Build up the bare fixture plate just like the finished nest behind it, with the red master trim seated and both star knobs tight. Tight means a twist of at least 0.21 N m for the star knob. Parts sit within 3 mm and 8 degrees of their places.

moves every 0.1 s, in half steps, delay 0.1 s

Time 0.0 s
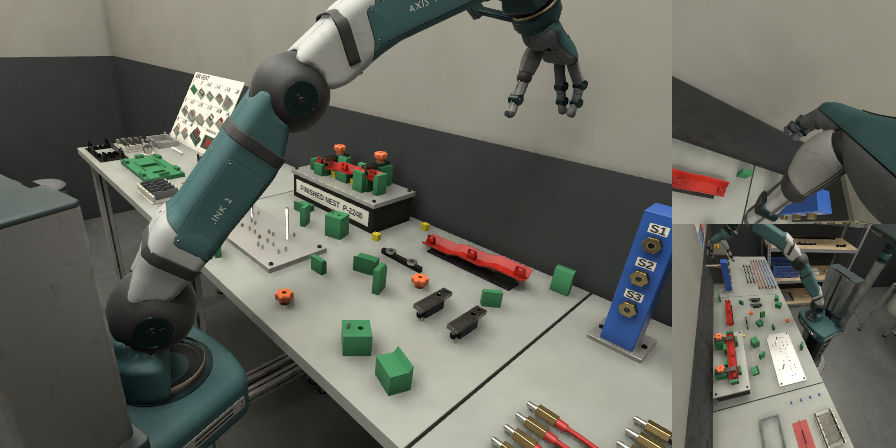C524 R582526432500600500594500534096t515488623i521606624m504606625e483517391

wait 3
Re494486497
Re488478495
R500500500e485472495
R500502500e485472495
Re485468495
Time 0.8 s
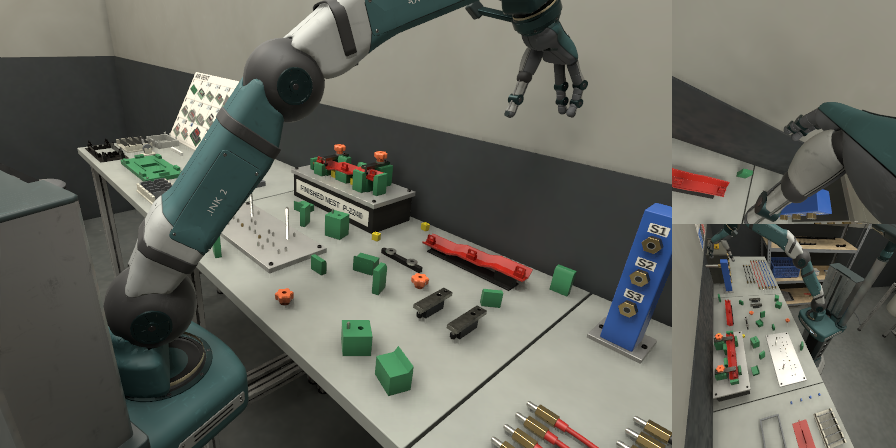C524 R582526432500600500594500534096t515488623i521606624m504606625e481512390

Re485464495
Re485460495
R500502500e485456495
Re485454495
Re485454495
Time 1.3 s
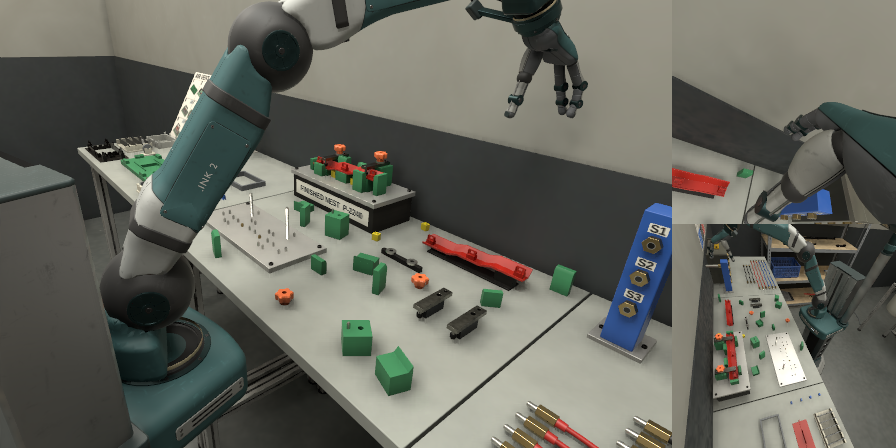C524 R582526432500600500594500534096t515488623i521606624m504606625e477502389

Re486452496
Re488450495
Re489450497
Re491452496
Re492454498
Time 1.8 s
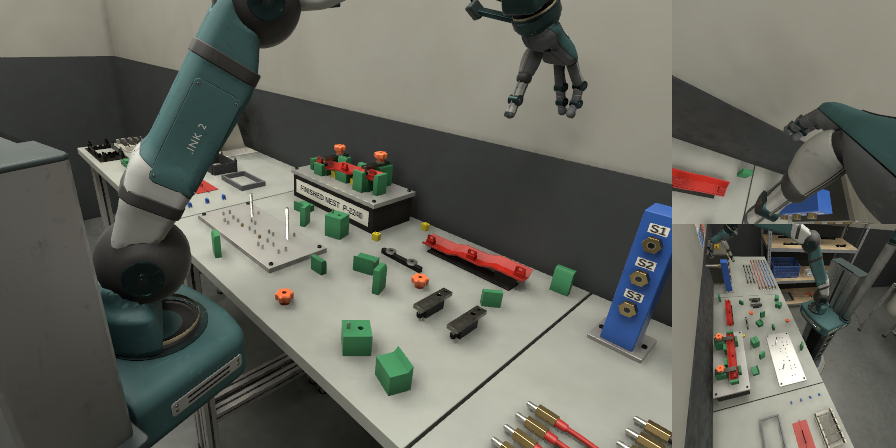C524 R582526432500600500594500534096t515488623i521606624m504606625e474490388

Re494454497
Re495454499
Re497454499
Re497454499
Re499454498
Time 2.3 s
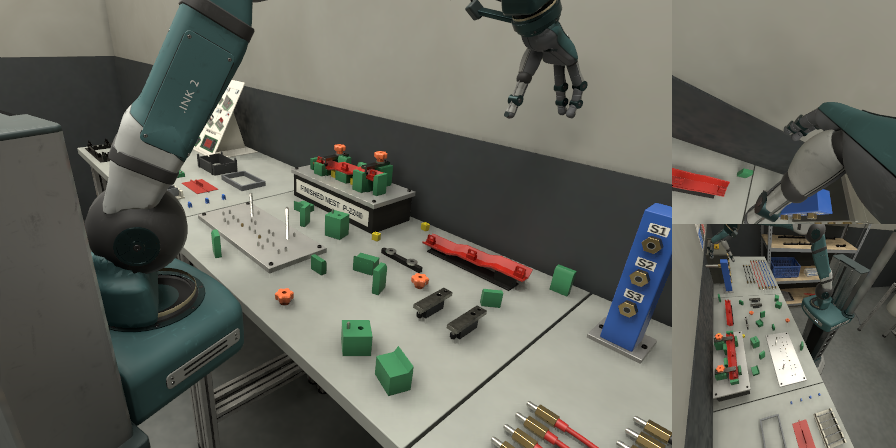C524 R582526432500600500594500534096t515488623i521606624m504606625e473478387

Re500456500
Re500458500
Re503458501
Re503458501
Re503458501
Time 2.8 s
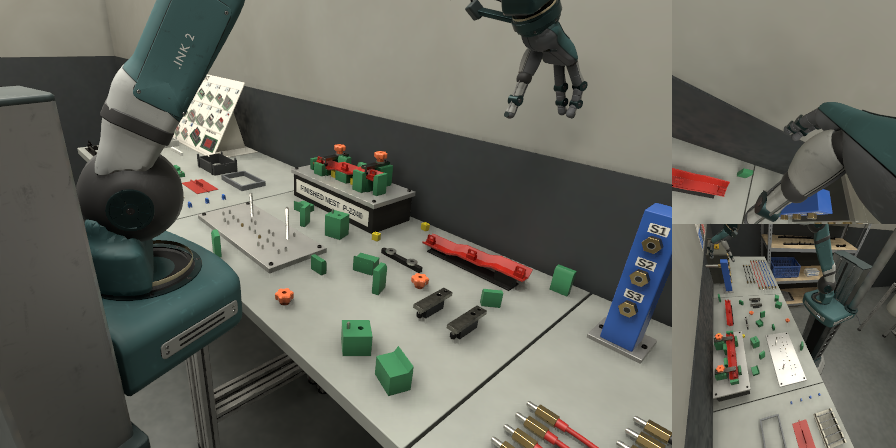C524 R582526432500600500594500534096t515488623i521606624m504606625e473467388

Re505458501
Re505458501
Re505458501
R500498500e506462503
Re505468501
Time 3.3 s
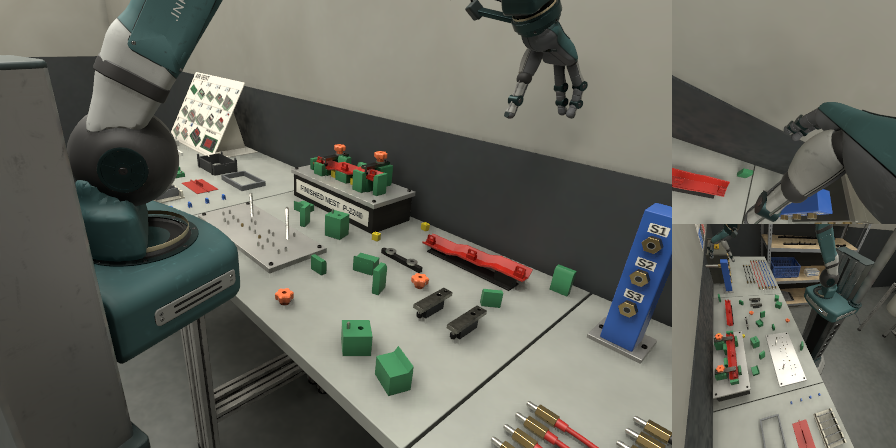C524 R582526432500600500594500534096t515488623i521606624m504606625e475456388

Re505474501
Re505478501
hold
Re503486501
hold
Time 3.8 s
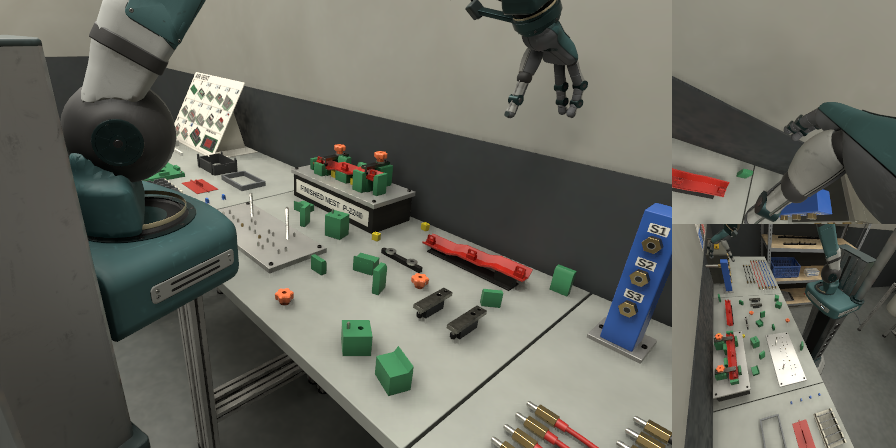C524 R582526432500600500594500534096t515488623i521606624m504606625e476452389

Re503488501
hold
hold
hold
hold
R481508507500498500500t500501500
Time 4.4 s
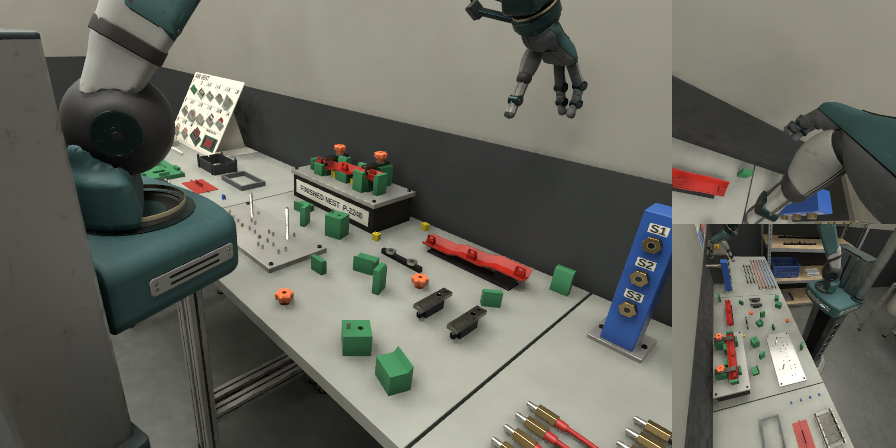C524 R582526432500600500594500534096t515488623i521606624m504606625e476450389

R460522514500494500500t500506502i500496501m500498500
R435536519500492500500t500504501m500495500
R421544523500490500500t500511502i500495501m500496500
R414548527500488500500t500520503i500490503m500494501
R414546531500486500500t500504500i500495500m500495500
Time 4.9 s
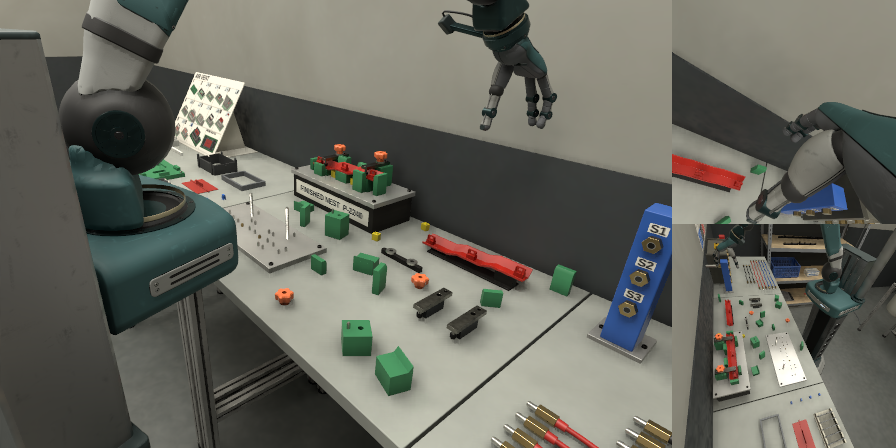C524 R566535437500600500591500541085t515500626i521599626m504601625e468446388

R412544532500486500500t500499499
R410542531501486502500i500496498m500496499
R408542532499486503500t500499499i500499499m500495500
R406542533499484503500t500502499i500496500m500495500
R406542533500484500500t500503499i500495500m500495500
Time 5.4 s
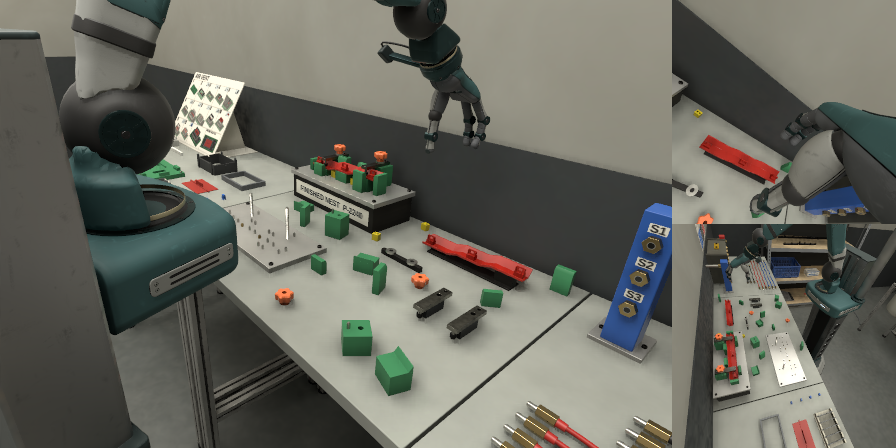C524 R545545443500600500586500551078t515500625i521593625m504594625e459443388

R405544532500482500500t500504500m500495500
R408544532501482502500t500506500i500496500m500495500
R411546533501482502500t500506500i500495500m500495500
R411546533501480502500t500505500i500495500m500495500
R405546532501480502500t500505500i500495500m500495500
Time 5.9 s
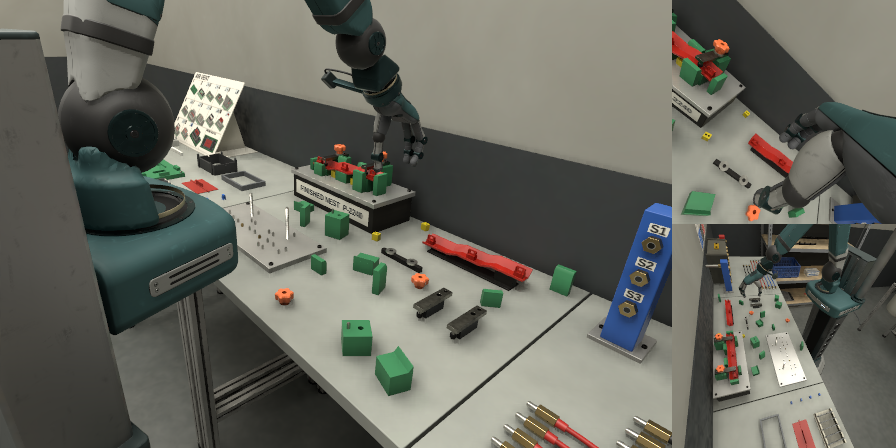C524 R520558451500600500575500566062t515508624i521584625m504586625e454442389

R405546532501478502500t500505500i500495500m500495500
R408546532500478500500t500510500i500495500m500490500
R411546533500476500500t500504500i500495500m500495500
R412544535501476502500t500504500i500495500m500495500
R417540532501478502500t500503500i500495500m500495500
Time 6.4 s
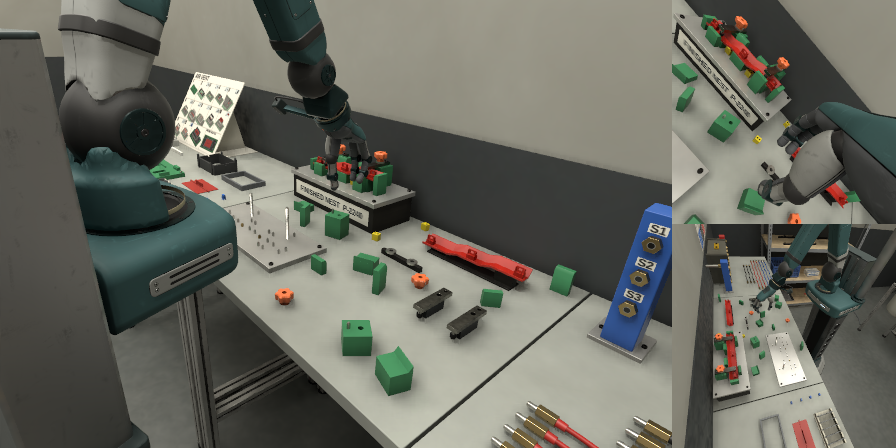C524 R500569457501600500562499578046t515516624i521578625m504577625e453443395

R425536527501482502500i500495500
R443526521501486502500t500504500i500496500m500495500
R461518516501490502500t500504500i500497500
R478508510500494500500t500501500m500499500
Rt500507499i500495499m500498499
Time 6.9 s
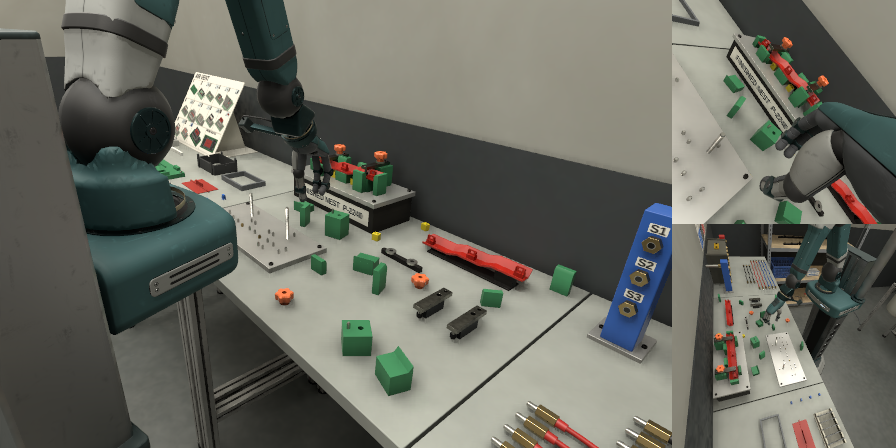C524 R486576462500600500552500586035t515521624i521571625m504571625e453445401

Rt500502500i501500500m499500500
Rt500503500i500498500m500499500
Rt500499501i500502501m500501501
Rt500499500i500501500
B500500502
B500500507
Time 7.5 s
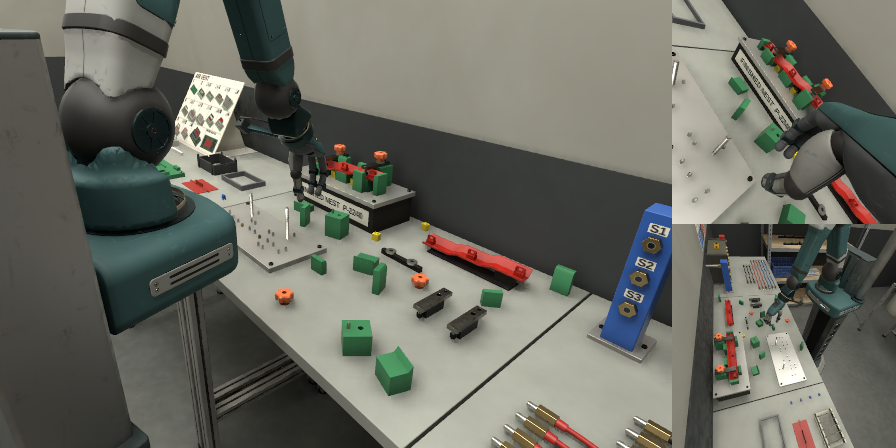C524 R485576463500600500551500586032t515523624i521570625m504571626e453445401

B500500516
B500500525
R497500499500500500500 B500500533
B500500541
B500500549
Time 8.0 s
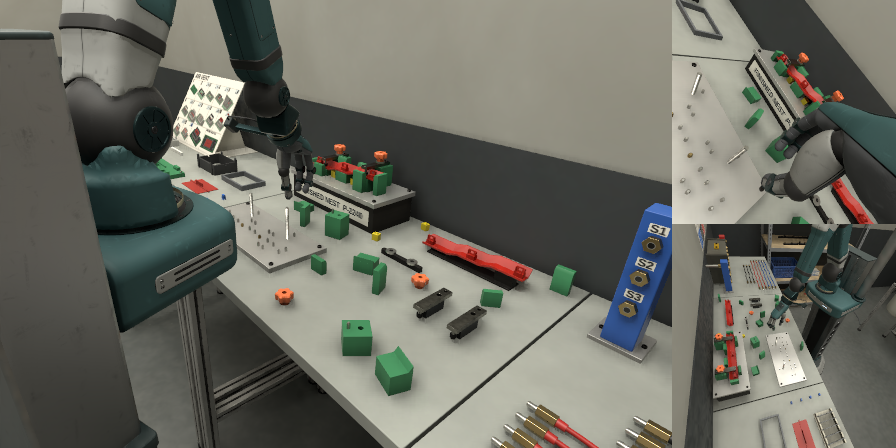C524 R475576467500600500543500590033t515523624i521570625m504571626e449445403

B500500556
B500500562
B500500568
R498500501 B500500573
B500500578
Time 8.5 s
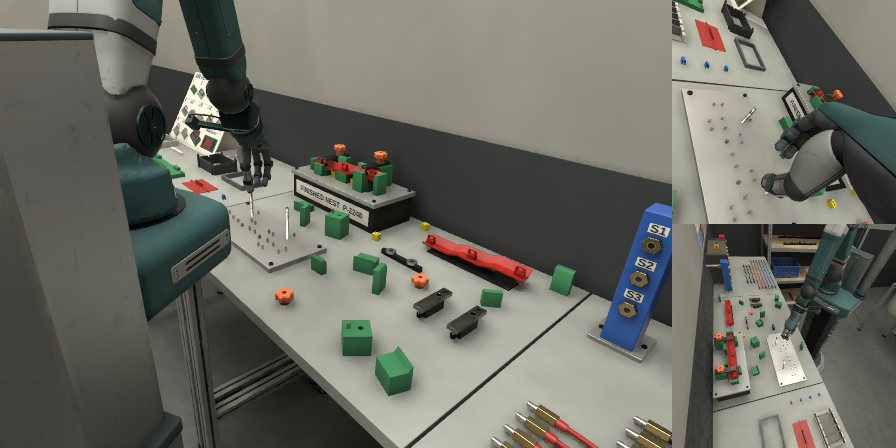C524 R450576475500600500521500598033t515523624i521570625m504571626e439445407

B500500581
B500500585
B500500587
B500500588
B500500589
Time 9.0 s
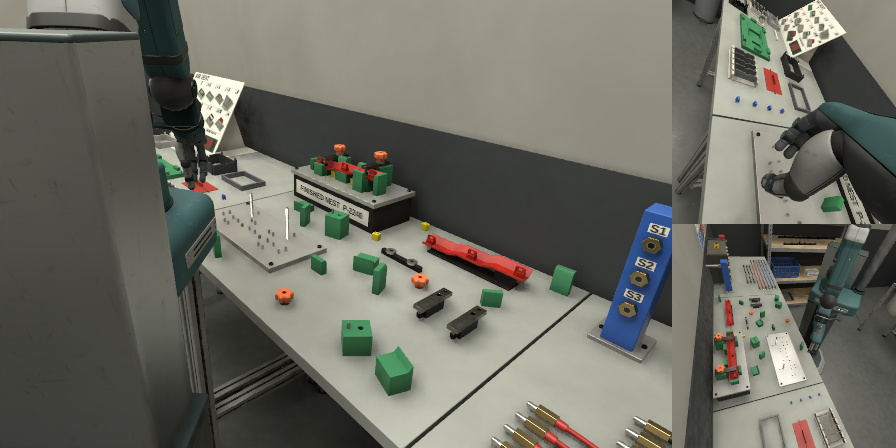C524 R415576477500600500491500600033t515523624i521570625m504571626e425445408

B500500589
B500500587
B500500584
B500500582
B500500578
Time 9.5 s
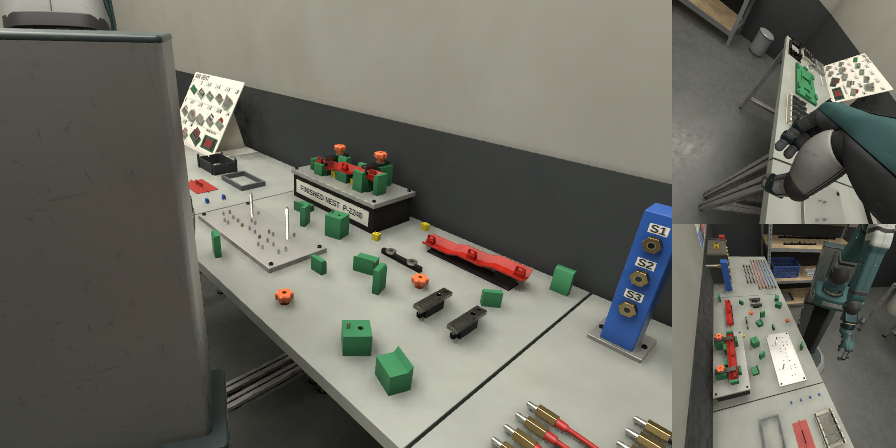C524 R381576467500600500462500592033t515523624i521570625m504571626e412445405

B500500574
B500500568
B500500563
B500500556
R500500500 B500500548
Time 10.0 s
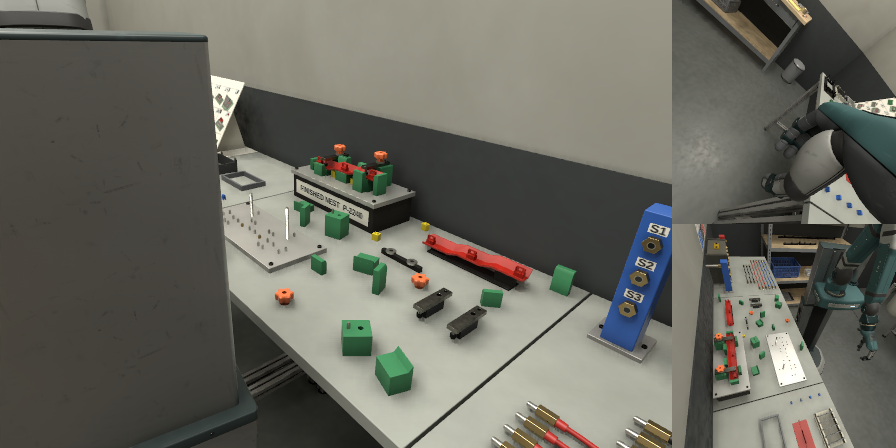C524 R358576453500600500441500581033t515523624i521570625m504571626e402445400

B500500541
R501500502 B500500533
B500500525
B500500516
R503500501 B500500508
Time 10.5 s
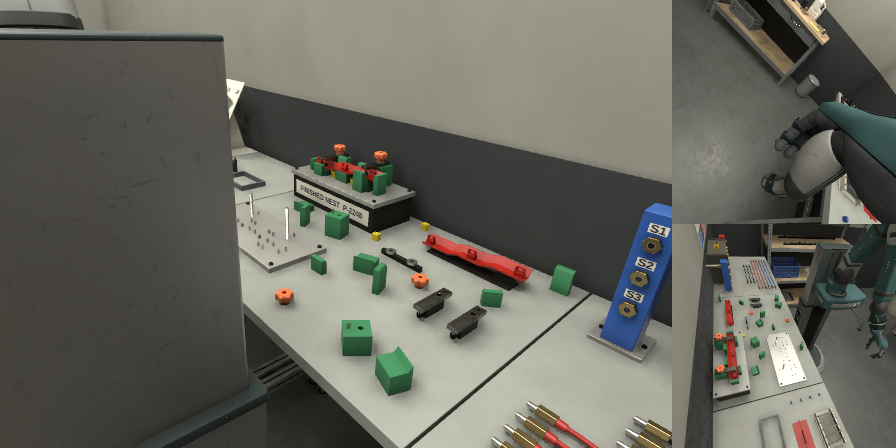C524 R348576445500600500432500574033t515523624i521570625m504571626e398445397

hold
R500500500
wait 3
Ri500501500
Rt500494502i499509502m500493495
Rt500482502i497520502m501478480
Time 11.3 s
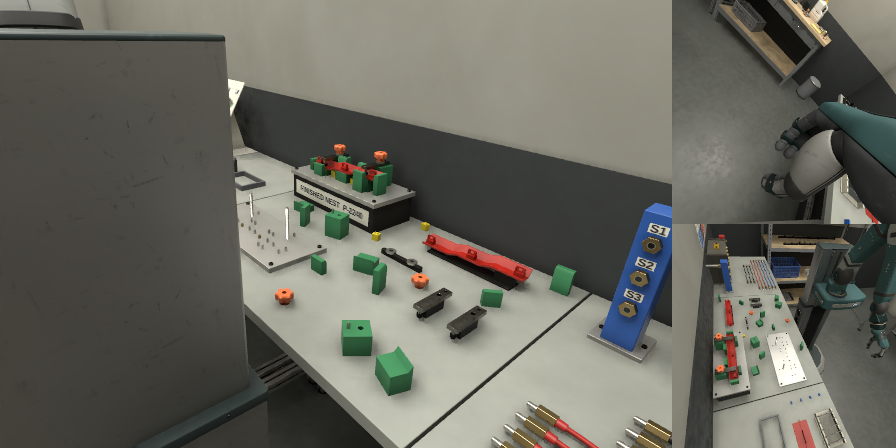C524 R348576445500600500432500573034t515521625i521573626m504569625e398445397

Rt500475500i495529499m501475465
Rt500472497i495526496m501482459
Ri498516497m501493473
Rt500489498i498506498m501499486
Rm501500493
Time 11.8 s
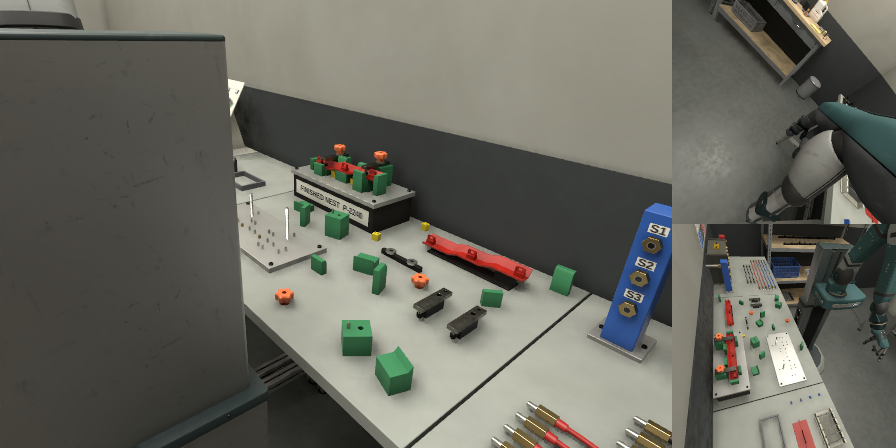C524 R348576445500600500432500573070t515489623i516606624m506544579e398445397

Ri499500500
hold
R506500506500502500500t500501500i500502499
R519498521500508500500
R539494540500516500500t500502501i500499501
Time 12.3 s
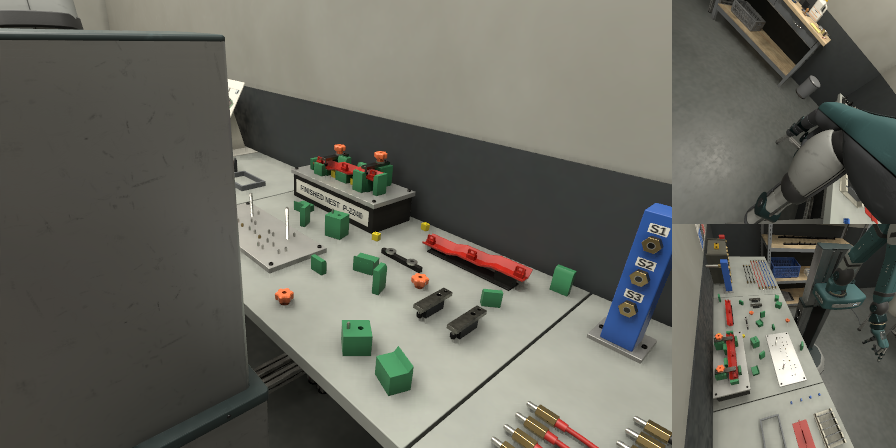C524 R349576446500600500434500575070t515489623i515604624m506544574e398445397

R560490560500524500500
R573490571501528502500t500503501i500497501
R581490576503528501500
R584492574502528499500t500504501i500498500
R587492570502528499500t500507502i500496501m500500499
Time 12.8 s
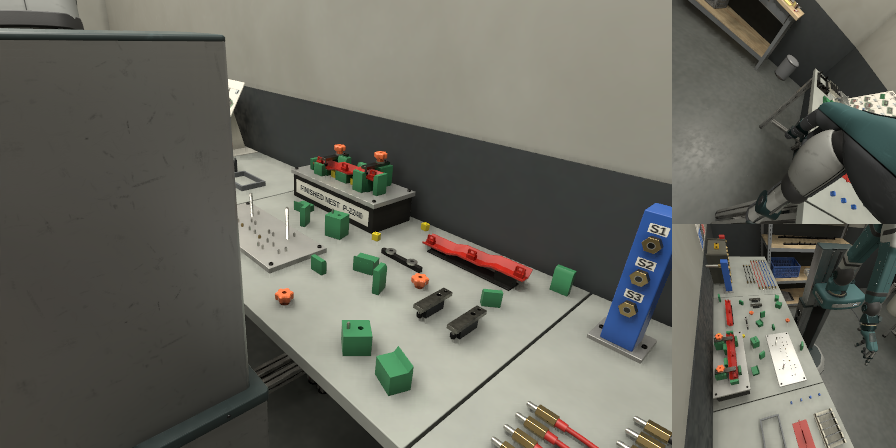C524 R366574463499600501453499588064t515492624i515599626m506544574e404445401

R589490566502528499500t500503501i500499500m499500500
R597490560502528499500t500510502i500495501m500500499
R603492551502530499500t500501499i500503498m500500501
R607492545502530499500
R609492537502528499500t500497498i500506498
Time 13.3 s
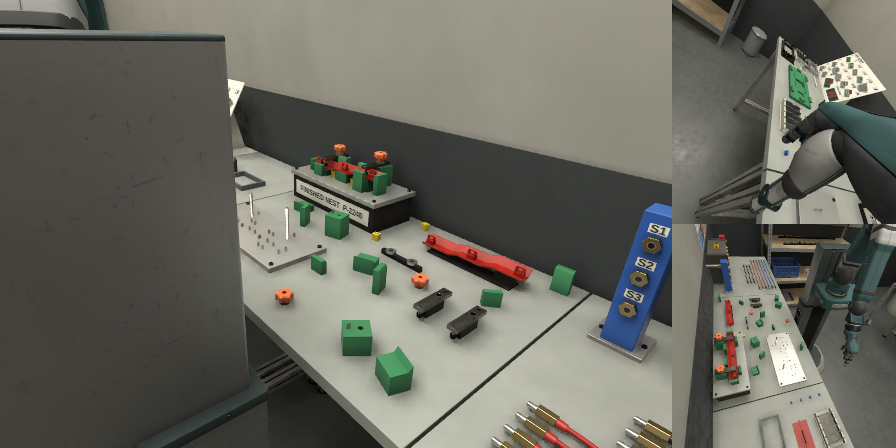C524 R388572477499600501476498597054t515499625i515592627m506544574e411445404

R614494529502528499500t500501499i500505498
R616496521502528499500t500504500i500498498
R615494515502528499500t500502500i500500499
R613494509502528499500t500509501i500498500m500500498
R615496503502528499500t500505500i500501499m500500499
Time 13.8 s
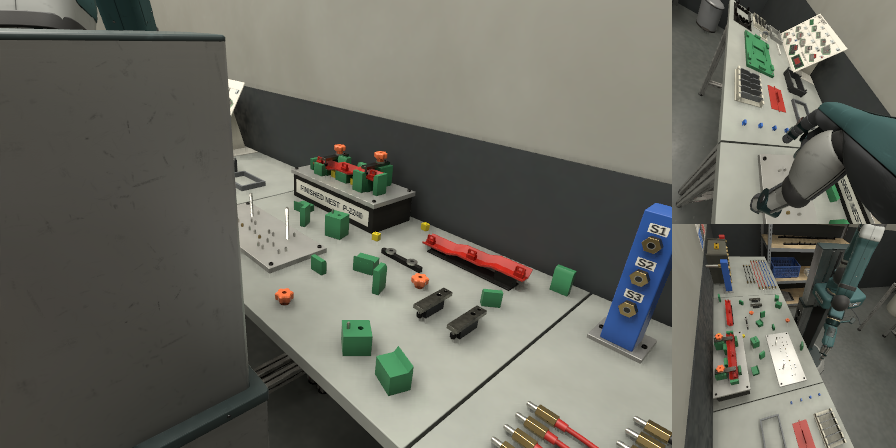C524 R415570482499600503501497600051t516502625i515592627m506544574e419445404

R617500499501528497500i500494499
R616502498501528497500t500502500m500500501
R615502496502528499500t500503499i500498499
R615502491503528498500t500504500i500497500
R614502485503528498500i500495500
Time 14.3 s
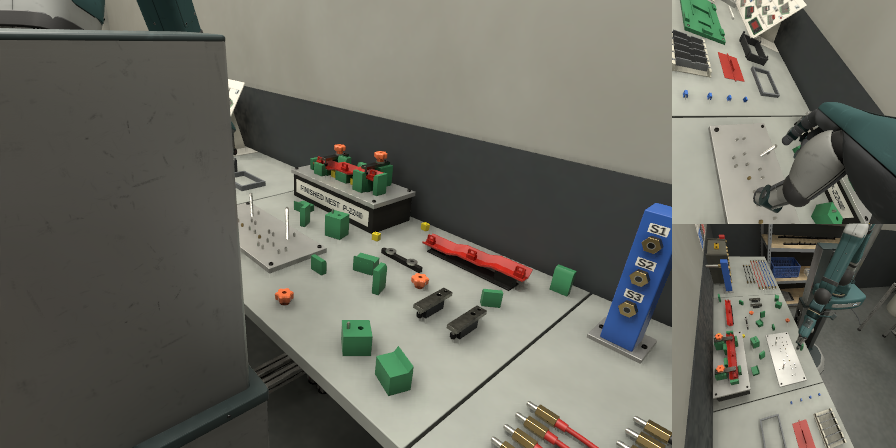C524 R442570482500600504525496597042t516508624i515587625m506544574e427445404

R614502481502528499500t500504500
R612504477501526497500t500512499i500488499m500500497
R612506475502526496500t500504500i500497500m500499500
R611506473502526496500t500503500i500498500m500500501
R610508471502526496500t500502500i500496500m500500501
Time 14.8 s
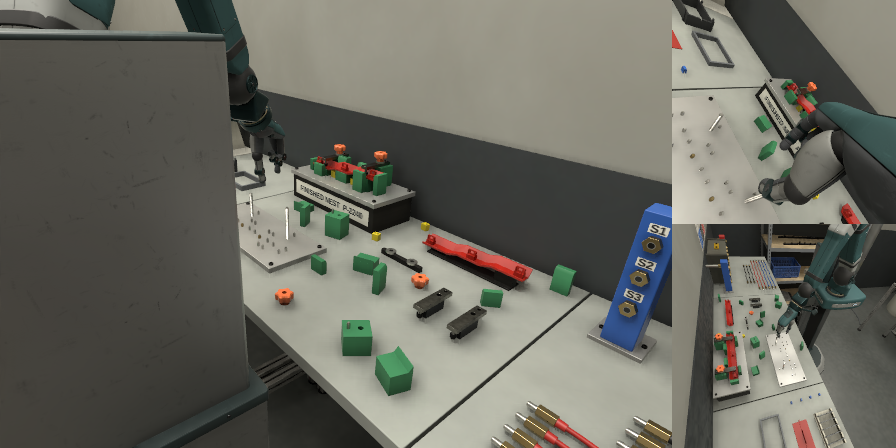C524 R472572477503600506549494587030t516516624i515578625m506543574e435447405

R608508470502524496500t499500500i500498500
R608506470502524496500t500504500i500495500
R609506472501524497500t500501500i500499500
R607508478503522498500t500505500i500495500
R607512485502520496500t500501500i500498500
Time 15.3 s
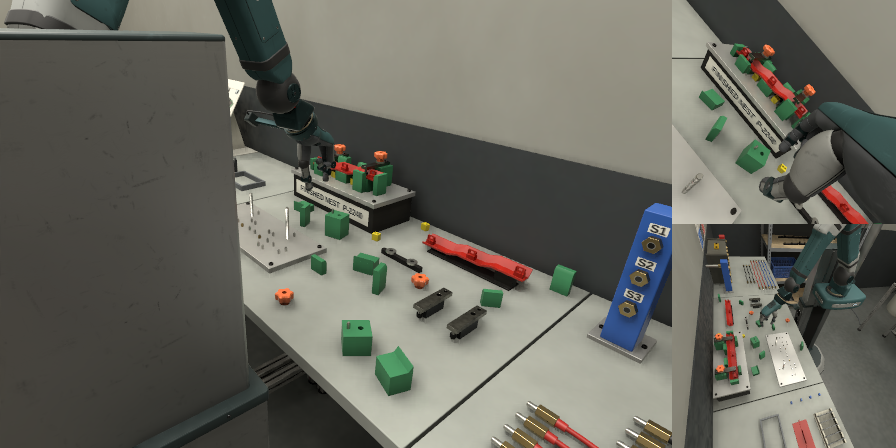C524 R495573472505600507564491576024t515519624i515573625m506544574e446450406

R609514493502518496500t500505499i500495499
R610516499502516496500t500501500i500499500
R606518508504514495500t500504500i500496500
R602518517504510495500t500500501i500500501
R599518528504508495500t500505499i500496499
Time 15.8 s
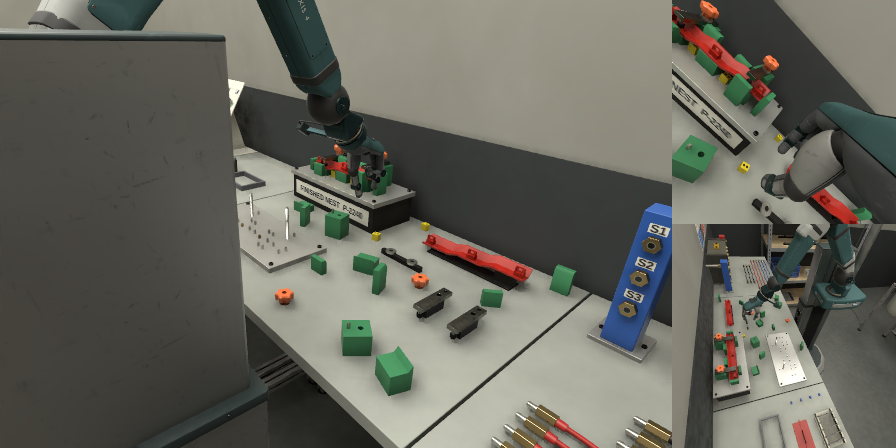C524 R522577474509599509573488567018t516523624i516569625m506543574e459459411

R595520533504506495500t500512497i501488497m500500497
R586520533504506495500t500502500i500498500m500500501
R572518528504504495500t500504500i500496500m500500499
R550510519t500496501i499504501m500500502
R531506510502502496500t500505499i500495499m500500499
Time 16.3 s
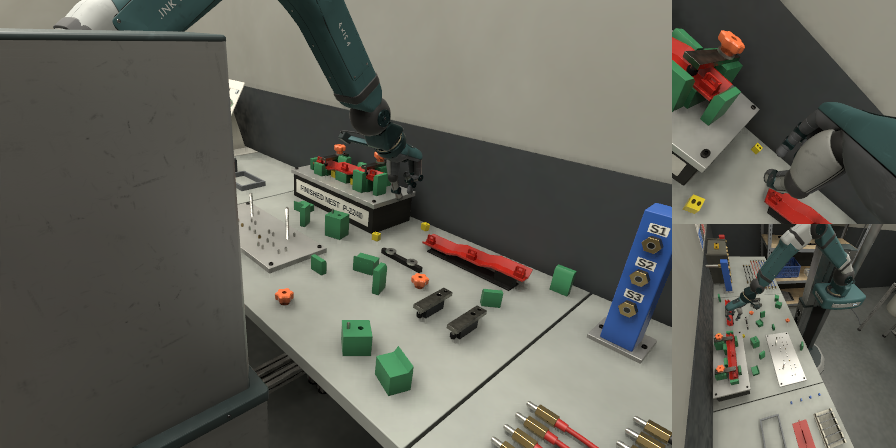C524 R541582481512599511576484563009t515529624i516563625m506543573e469470416

R514502504t499498501i499503501m500500501
Rt500498501
hold
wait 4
R498498501
hold
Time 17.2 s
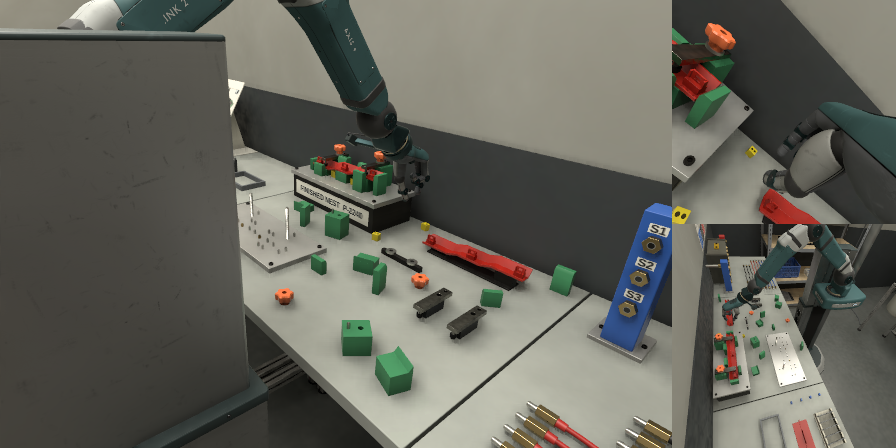C524 R543582482513598511576483563012t515527624i515566626m506543574e470471416

hold
hold
R507510505
R516520512503504501500
R524530521506506503500
R529534530506506503500t500501500
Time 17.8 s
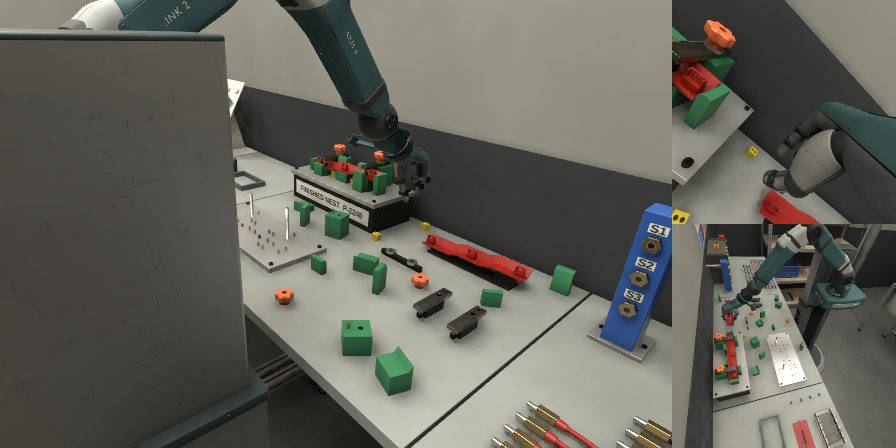C524 R545584484513598512577482561013t515527624i515566626m506543574e472475418

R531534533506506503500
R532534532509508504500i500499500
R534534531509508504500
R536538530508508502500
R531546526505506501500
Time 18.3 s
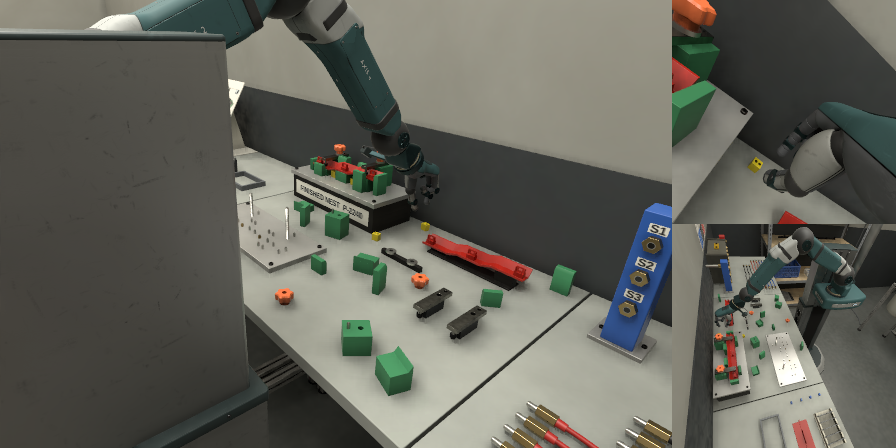C524 R553593492510598518581482555011t515528624i515566626m506543574e478488423

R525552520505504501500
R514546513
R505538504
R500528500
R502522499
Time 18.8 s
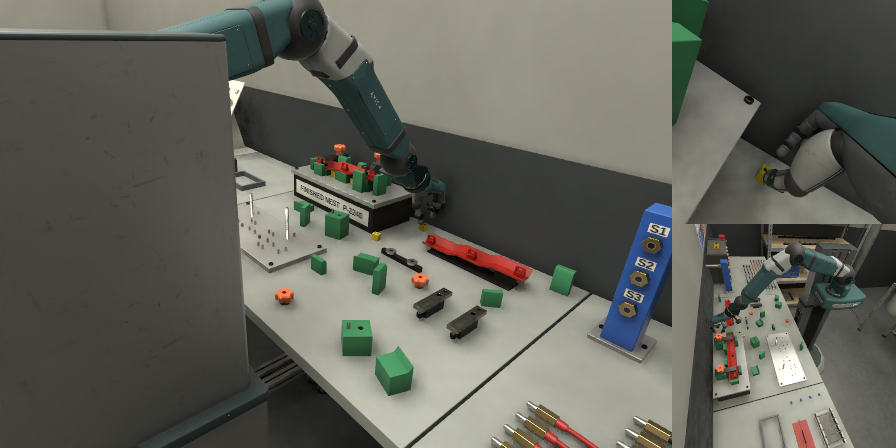C524 R558604496509597521583481552011t515528624i515565626m506543574e481499426

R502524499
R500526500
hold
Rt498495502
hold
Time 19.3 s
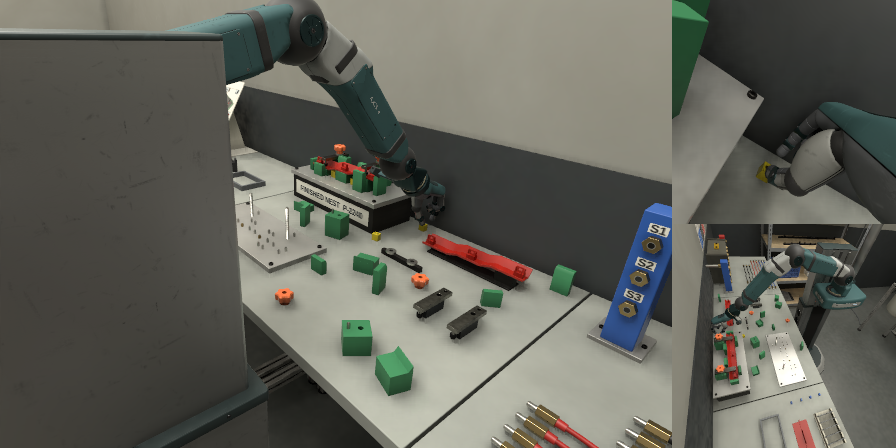C524 R557605496509597521583481552005t516534623i515565626m506543574e482500426

Rt498491503
R501520497t497490503
R501510497t497489503
R499498498t497488503
R498490497t497487502
R500484496
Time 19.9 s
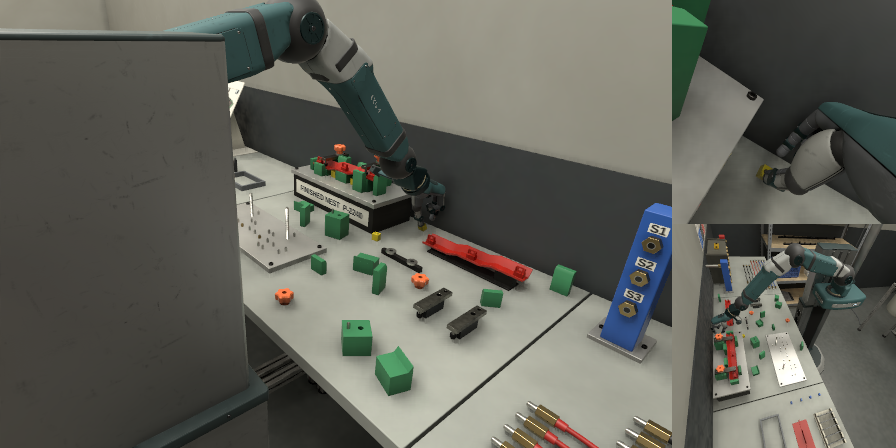C524 R557603496509597520583481552017t514522626i515565626m506543574e481498426

R498484497495496499500t499499500
R496490500488490500500t501503499i500502500
R494496501486488499500t502505499
R493502500487488498500
R495502499493492500500t501502499
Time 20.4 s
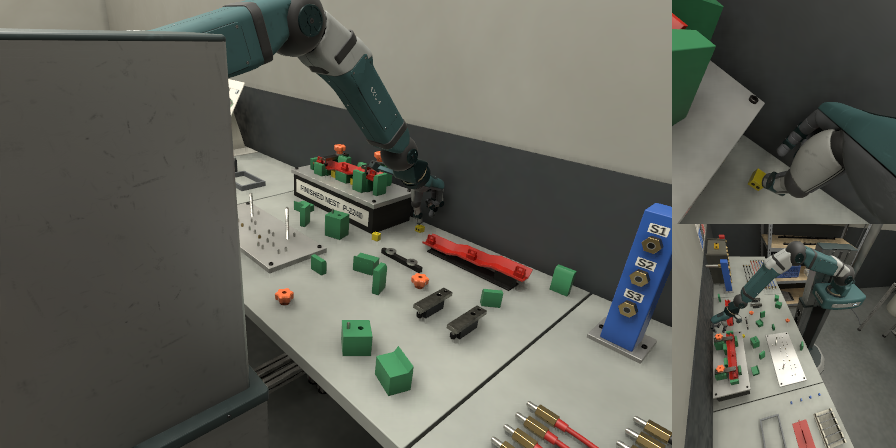C524 R556602495509599513579485560015t515525625i515567626m506543574e481496426

hold
hold
R500500500500500500500
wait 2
R496500498502500496500
R494498494504498491500i500498500
R489498493506496487500t500501500i500499500
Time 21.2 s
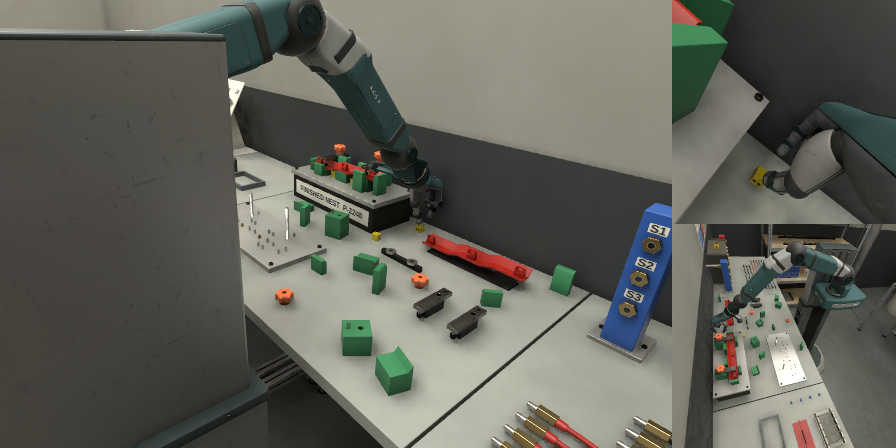C524 R556602495512598513577483561014t515526624i515567626m506543574e480495426

R487498494507496484500i500498500
R488498495509496483500t500502500i500499500
R488498495508496482500t499500500
R488500495508496482500t500502500
R488502495508496482500t500501500i500498499
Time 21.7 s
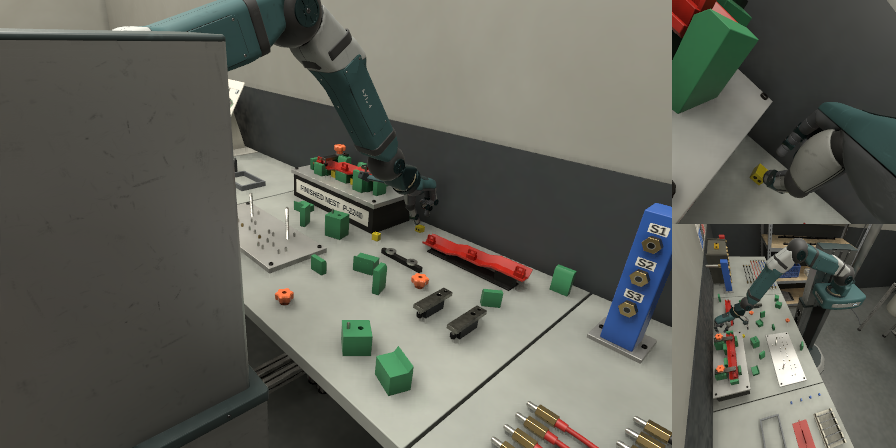C524 R553601494524595520572469562012t515527624i515565626m506543574e479493425

R488502495509496483500t500504499i500494498m500500499
R487502494509496483500t500501500i500499500m500500501
R490506494509498483500m500500501
R494512497508498486500m500500501
R496512498507500492500
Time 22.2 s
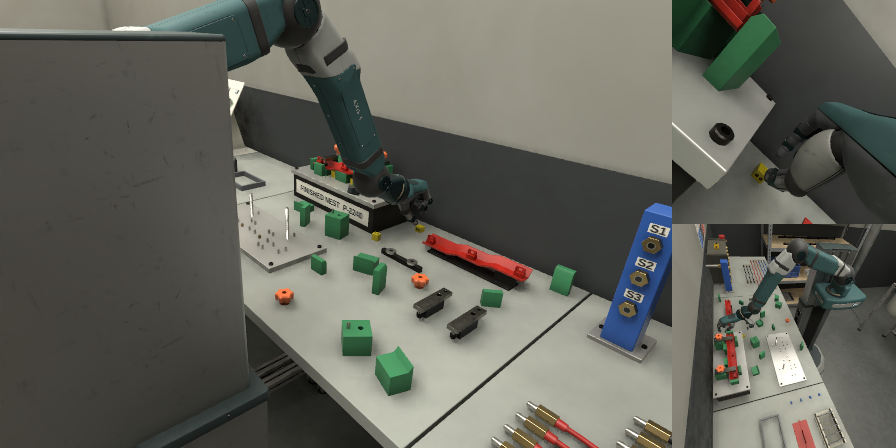C524 R551602493538588529564453561009t515529624i516564625m506543574e480495426

R497508499504500495500
R497504499
R498502501
R500506500
R502510499
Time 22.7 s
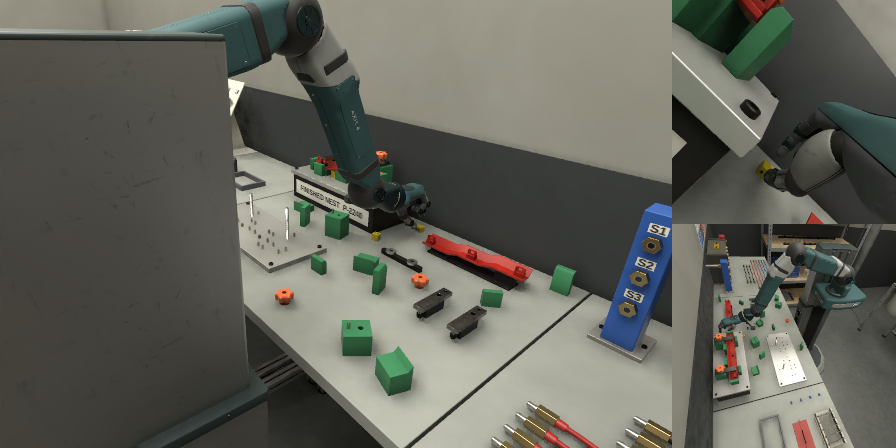C524 R551603493540587530563450560009t515529624i516564626m506543574e480497427

R502510499
R500506500
R500504500
R501504502
hold
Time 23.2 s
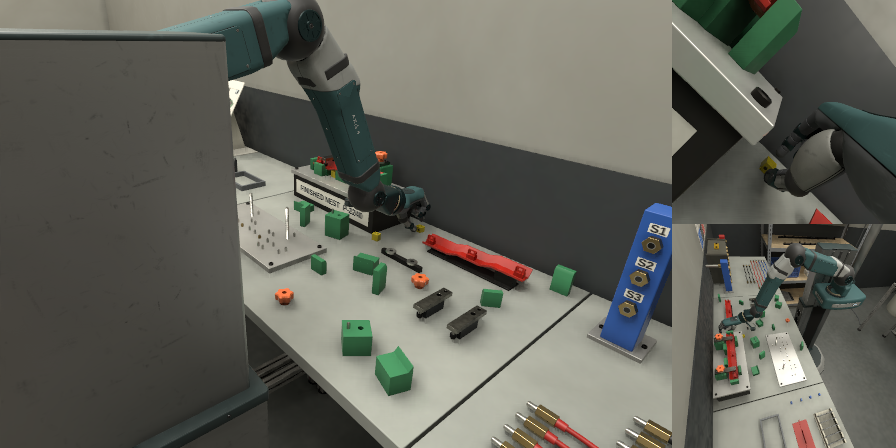C524 R551605492540587530563450560009t515529624i516564626m506543574e480498427

hold
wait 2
R501500502
R504500502
R505500504
R507500505
